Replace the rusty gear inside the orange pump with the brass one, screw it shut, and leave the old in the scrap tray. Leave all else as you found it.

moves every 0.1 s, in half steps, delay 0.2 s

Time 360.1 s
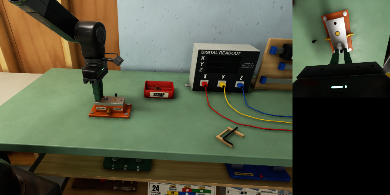C529 R455588406500600500494500400015e416464353

R500498500500382500500
R500498500500382500500
R500498497500382500500
R500500497500382500500
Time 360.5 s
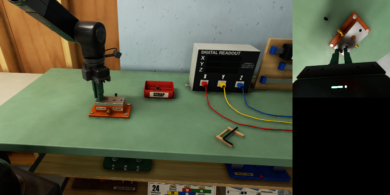C529 R455588406500600500574500433015e416464353

R499500498500392500500
R497498500500436500500
R497498500500480500500
hold
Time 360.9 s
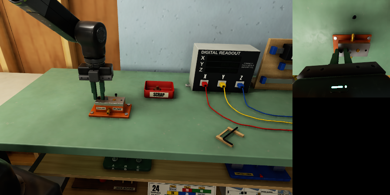C529 R456588406499600500600501508015e416464353

R500500497500500500500
hold
hold
R500498500500500500497
hold
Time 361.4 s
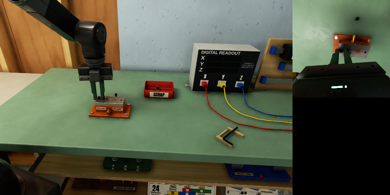C529 R456588406499600500599501511015e416464353

hold
R499500498500500500497
R499500498500500500497
R499500498500500500497
hold
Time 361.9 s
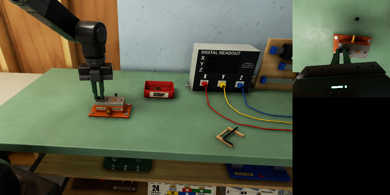C529 R456588406499600499599501511011e416464353

hold
R499500498500500500497
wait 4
R499500498500508500500
R499500498500536500500
R499500498500564500500
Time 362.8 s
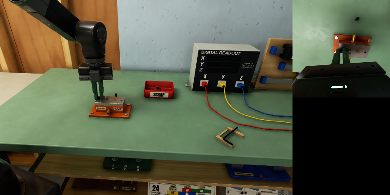C529 R456588406499600499599501511008e416464353

R499498498500578500500
R499498498500580500500
R499498498500578500500
R499498498500578500500
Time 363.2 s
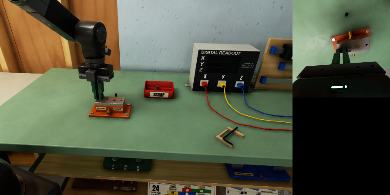C529 R455588406499600500595501470008e416464353

R499498498500578500500
R499498498500578500500
R499498498500578500500
R499498498500578500500
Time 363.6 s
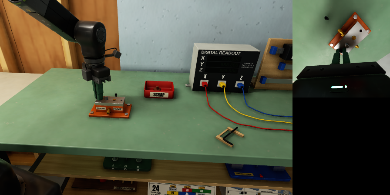C529 R455588406499600500562501422008e416464353

R499498498500578500500
R499498498500578500500
R499498498500578500500
R499498498500580500500
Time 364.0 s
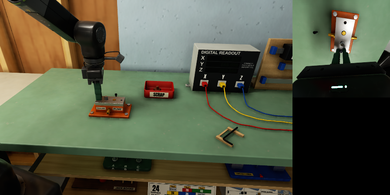C529 R455588406500600500508500400008e416464353

R499498498500580500500
R499498498500578500500
R499498498500578500500
R499498498500578500500
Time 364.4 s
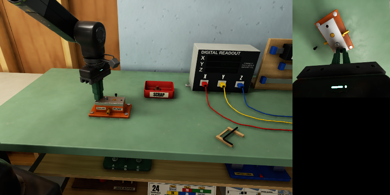C529 R455588406500600500450500414008e416464353

R499498498500578500500
R499498498500578500500
R499498498500570500500
R499498498500542500500
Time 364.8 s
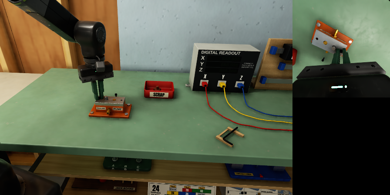C529 R455588407500600500410500457008e416464353

hold
R499498498500502500500
hold
hold
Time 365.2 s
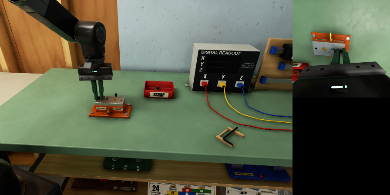C529 R455588407500600500401500489008e416464353

R499498498500500500507
hold
hold
hold
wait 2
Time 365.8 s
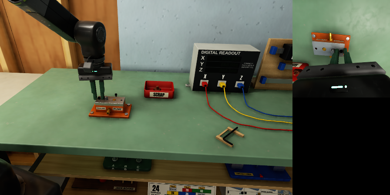C529 R455588407500600500401500489015e416464353

R499500498500488500500
R500500500500446500500
R500500500500404500500
R500500497502386499500
R500498497503382500500
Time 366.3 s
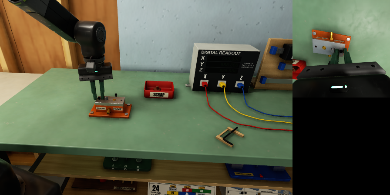C529 R455588407500600500404500472015e416464354

R499498498500382500500
R500498500500382500500
R499500498500380500500
R499500498500382500500
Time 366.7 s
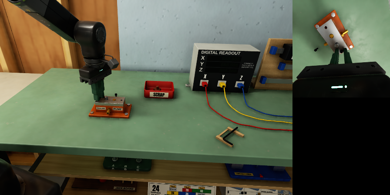C529 R455588406500600501461501408015e416464353

R497498500500382500500
R499498498500382500500
R499500498500382500500
R499500498500382500500
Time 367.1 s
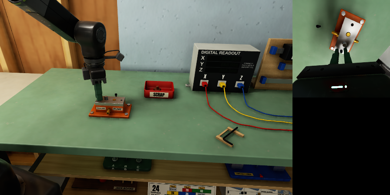C529 R455588406499600500548501412015e416464353

R500498500500382500500
R500498500500392500500
R499500498500436500500
hold
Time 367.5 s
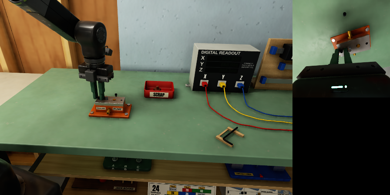C529 R455588406499600500598501482015e416464353

R500500497500498500500
hold
R499498498
hold
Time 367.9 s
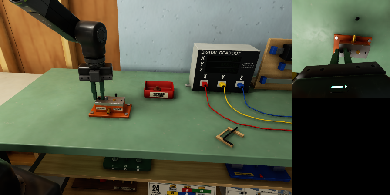C529 R455588406499600499599501511015e416464354

hold
R499500498502500499497
hold
hold
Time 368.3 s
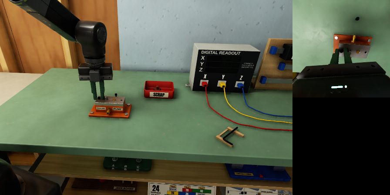C529 R455588406499600499599501511015e416464353

hold
R500498500500500500497
hold
R499498498500500500497
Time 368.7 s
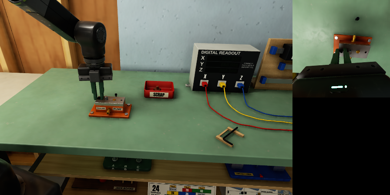C529 R455588406499600500599501511009e416464353

hold
hold
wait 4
R499498498500508500500
R499498498500536500500
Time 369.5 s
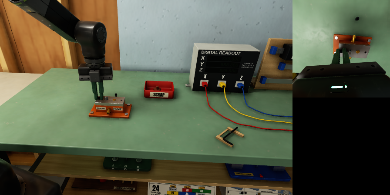C529 R456588406499600500599501511008e416464353

R499498498500564500500
R499498498500576500500
R499498498500578500500
R499498498500578500500
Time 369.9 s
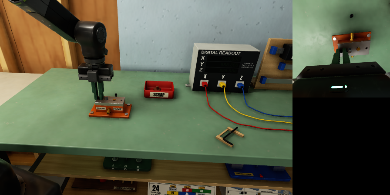C529 R455588406499600500599501485008e416464353

R499498498500578500500
R499498498501580502500
R499498498501580502500
R499498498500578500500
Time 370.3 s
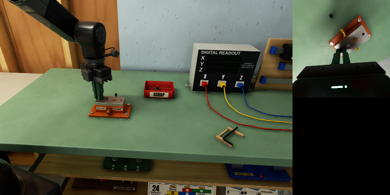C529 R455588406500600500573500432008e416464353

R499498498500578500500
R499498498500578500500
R499498498498578501500
R499498498498578501500
